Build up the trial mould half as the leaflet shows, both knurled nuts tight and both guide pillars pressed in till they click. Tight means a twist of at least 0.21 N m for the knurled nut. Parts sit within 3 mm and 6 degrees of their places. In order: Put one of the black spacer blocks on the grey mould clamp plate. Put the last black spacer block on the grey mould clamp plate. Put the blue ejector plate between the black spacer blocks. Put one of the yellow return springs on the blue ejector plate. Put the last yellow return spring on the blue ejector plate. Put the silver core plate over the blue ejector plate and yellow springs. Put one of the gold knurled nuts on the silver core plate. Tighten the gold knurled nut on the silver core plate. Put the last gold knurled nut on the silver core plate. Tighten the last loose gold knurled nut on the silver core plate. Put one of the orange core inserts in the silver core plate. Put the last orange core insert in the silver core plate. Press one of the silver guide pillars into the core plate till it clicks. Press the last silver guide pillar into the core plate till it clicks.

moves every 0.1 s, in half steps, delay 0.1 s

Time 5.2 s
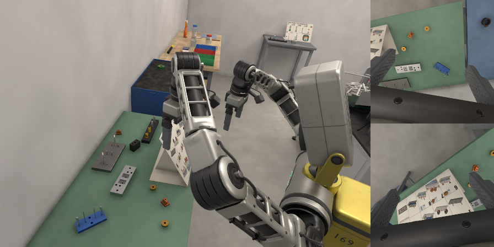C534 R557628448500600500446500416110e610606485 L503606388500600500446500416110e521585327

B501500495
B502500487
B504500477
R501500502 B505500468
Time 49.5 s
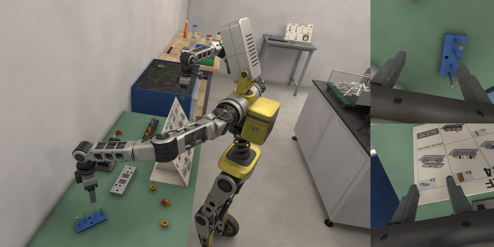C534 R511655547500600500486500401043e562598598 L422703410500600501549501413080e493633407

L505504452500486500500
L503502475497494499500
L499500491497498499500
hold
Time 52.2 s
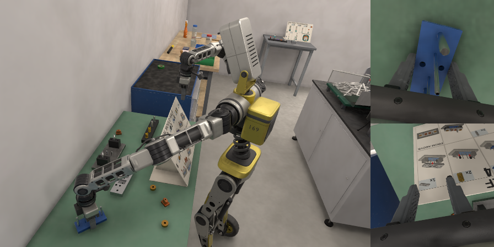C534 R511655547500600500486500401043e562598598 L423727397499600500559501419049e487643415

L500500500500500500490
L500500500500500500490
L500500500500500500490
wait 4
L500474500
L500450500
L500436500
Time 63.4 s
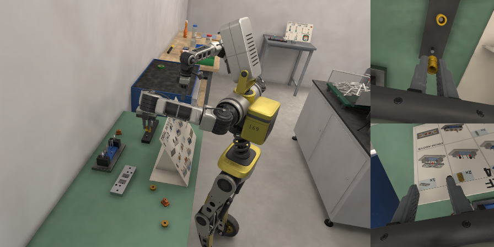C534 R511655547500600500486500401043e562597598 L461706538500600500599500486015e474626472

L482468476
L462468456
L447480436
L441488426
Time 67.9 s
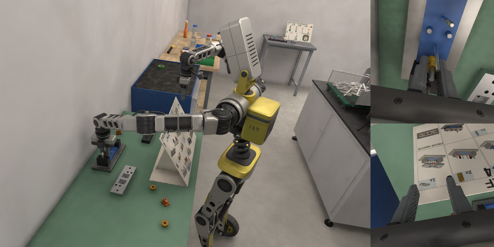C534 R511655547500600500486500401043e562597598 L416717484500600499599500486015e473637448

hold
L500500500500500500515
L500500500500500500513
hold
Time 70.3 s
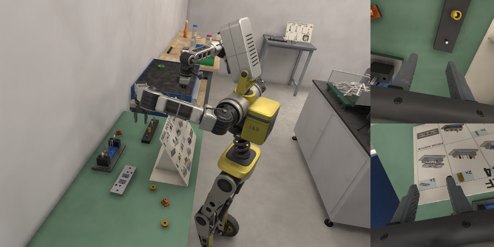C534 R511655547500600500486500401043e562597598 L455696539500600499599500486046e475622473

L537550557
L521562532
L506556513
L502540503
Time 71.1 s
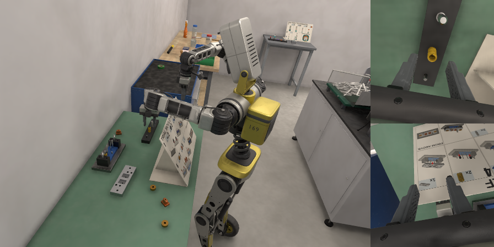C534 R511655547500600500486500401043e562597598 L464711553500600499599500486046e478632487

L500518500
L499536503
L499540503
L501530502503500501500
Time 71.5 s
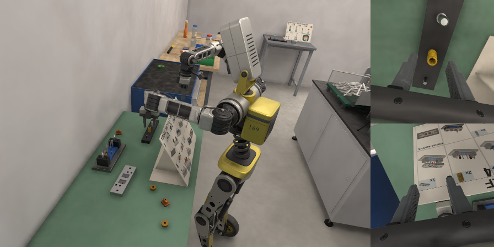C534 R511655547500600500486500401043e562597598 L464714553500600499599500486046e478634488

L502516499
L502504499500500500500
hold
L498500501500500500460
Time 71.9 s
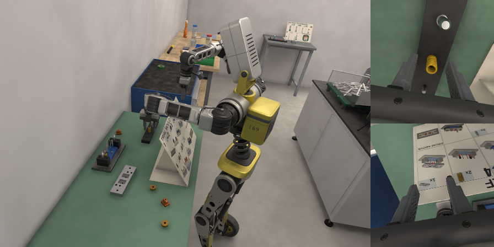C534 R511655547500600500486500401043e562597598 L464719553500600500599500486046e479636488

L500500500500500500460
L500500500500500500472
hold
hold
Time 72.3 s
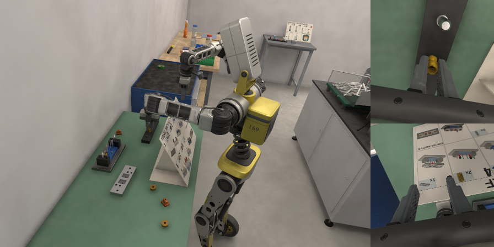C534 R511655547500600500486500401043e562597598 L464719553500600500599500486015e479636488

hold
L500486500
L500472500
L502462499
L502462499
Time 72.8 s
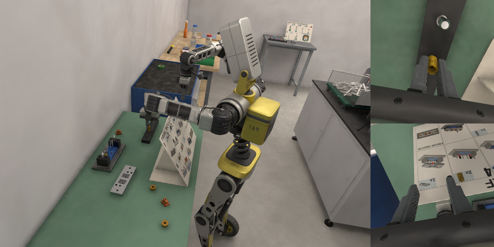C534 R511655547500600500486500401043e562597598 L464716553500600500599500486015e478635488

L499458498
L502460499
L503474501e501480497
L500492500e501490502
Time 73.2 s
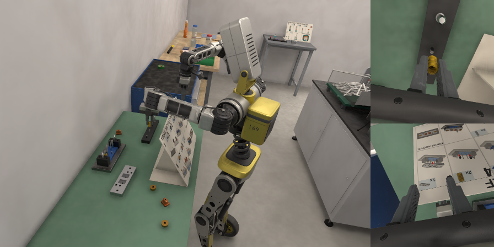C534 R511655547500600500486500401043e562597598 L464708553500600500599500486015e478630486

hold
hold
hold
hold
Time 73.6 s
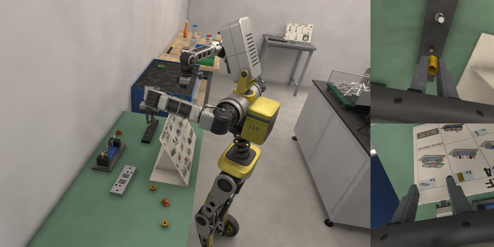C534 R511655547500600500486500401043e562597598 L464707553500600500599500486015e478628486

L483496485
L465490468
L448488448
L438486437
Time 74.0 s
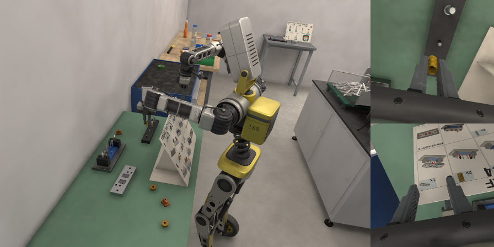C534 R511655547500600500486500401043e562597598 L459705548500600500599500486015e477628483

L432484432
L431482430
L428482425
L427482423
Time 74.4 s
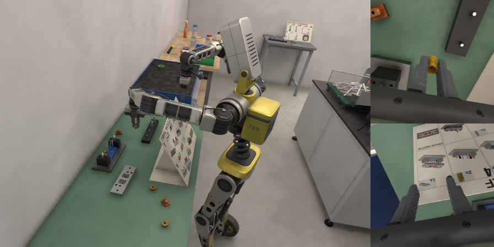C534 R511655547500600500486500401043e562597598 L444702533500600500599500486015e474627472

L430484424
L431486426
L432488427
L437490431
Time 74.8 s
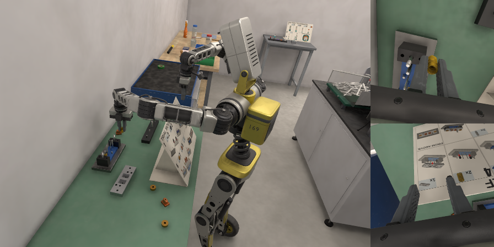C534 R511655547500600500486500401043e562597598 L429698517500600500599500486015e473628462

L453506449
L469524467
L484526486
L493516497
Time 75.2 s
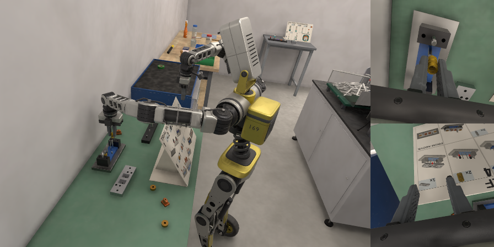C534 R511655547500600500486500401043e562597598 L420701507500600500599500486015e473630460

L500510500
L500508500
hold
hold
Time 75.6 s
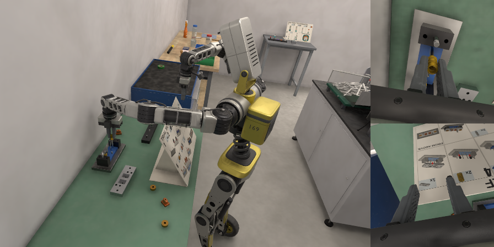C534 R511655547500600500486500401043e562597598 L419703507500600500599500486015e473632461

hold
L500504500
L500508500
L500514500
Re499500498 L502520499e500502504
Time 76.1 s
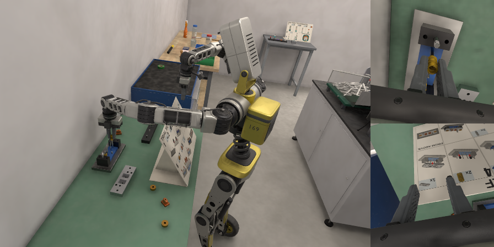C534 R511655547500600500486500401043e562597598 L419704507500600500599500486015e472633461

L502530499
L500536500
L499540498
L498538501
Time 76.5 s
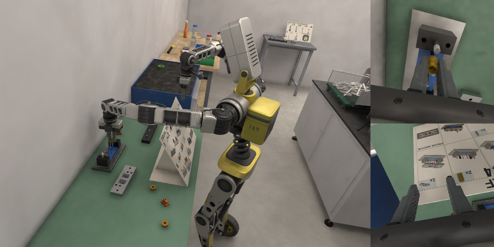C534 R511655547500600500486500401043e562597598 L419710507500600500599500486015e473635462

L498532501
L500524500
L500512500
hold
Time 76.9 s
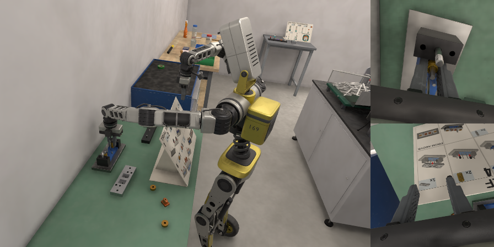C534 R511655547500600500486500401043e562597598 L419717507500600500599500486015e473639464

hold
L500500500500500500514
L500500500500500500508
L500496500
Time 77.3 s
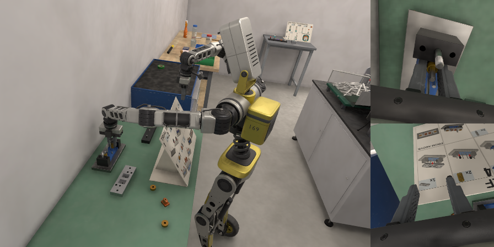C534 R511655547500600500486500401043e562597598 L419717507500600500599500486029e473639465

L500472500
L500444500500500500540
L503422493500500500540
L510418479500500500540
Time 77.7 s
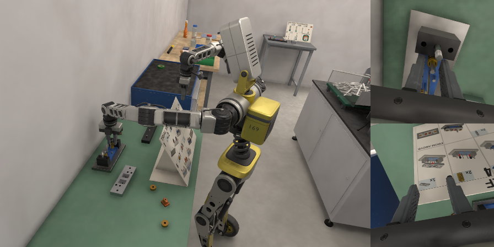C534 R511655547500600500486500401043e562597598 L419711507500600500599500486037e473636463

L526440445500502500525
L543470415
L550492401499504498500
L552502400
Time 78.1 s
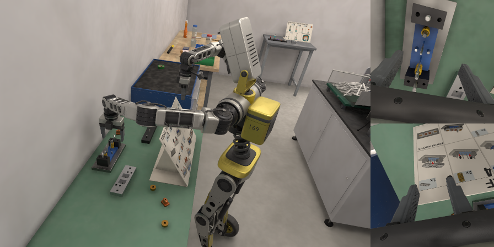C534 R511655547500600500486500401043e562597598 L424698496499600500599501485088e474627446

L551504401499504498500e540496396
L549506399e548502400
L549508399502504499500e556512402
L548514400
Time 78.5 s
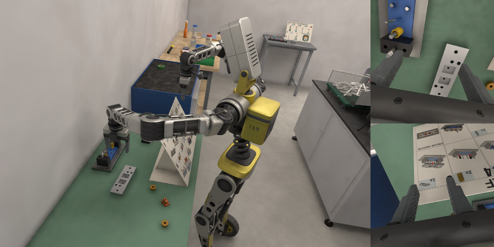C534 R511655547500600500486500401043e562597598 L435699475499600500598501482088e482626422

L543532415499502498500
L533556436
L517574460499502498500
L506582480
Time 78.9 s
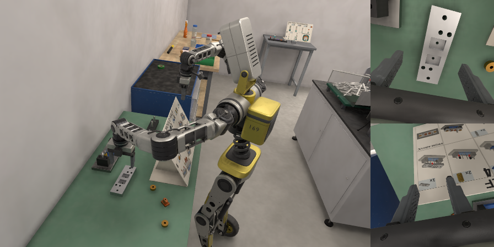C534 R511655547500600500486500401043e562597598 L444704458499600500598501481088e493631407

L501566494
L500542500
L501518502
hold
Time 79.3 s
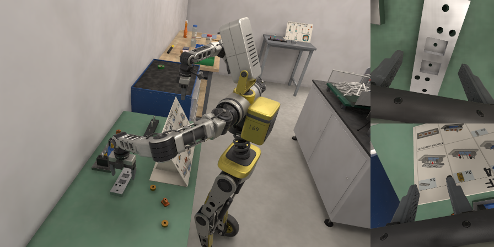C534 R511655547500600500486500401043e562597598 L445720454500600500598500480088e492633409

L500500500
hold
L500502500
L500516500
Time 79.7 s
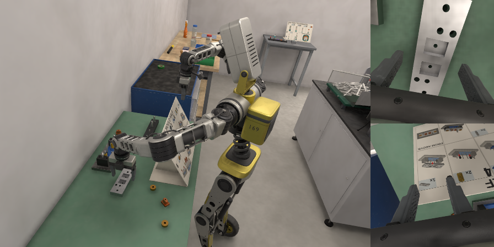C534 R511655547500600500486500401043e562597598 L445720454500600500598500480088e491633409

L500528500
L501530502
L501524502
L501512502
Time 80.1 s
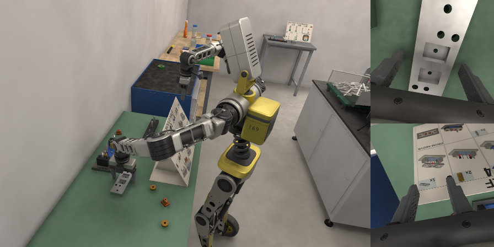C534 R511655547500600500486500401043e562597598 L445726454500600500598500480088e490634410

L500504500
hold
L500500500498500501460
L500500500498500501460
L500500500500500500460
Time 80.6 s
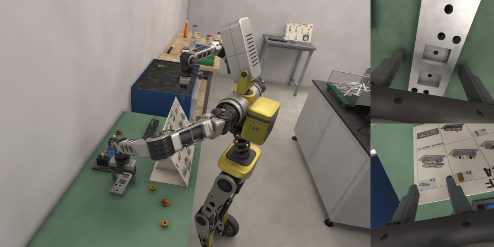C534 R511655547500600500486500401043e562597598 L445727454500600500598500480080e489635411

L500500500500500500460
L500500500500500500490
L500500500500500500490
L500500500500500500490
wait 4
L498476501
L498452501
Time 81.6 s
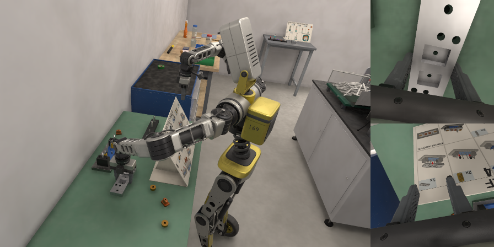C534 R511655547500600500486500401043e562597598 L445727454500600499598500480058e489635411

L498438501
L499438498
L497458499
hold
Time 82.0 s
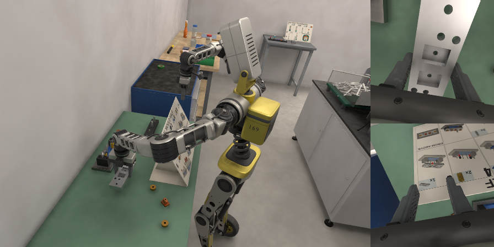C534 R511655547500600500486500401043e562597598 L445715454500600499598500480058e493633407

hold
hold
L494476513
L485456529
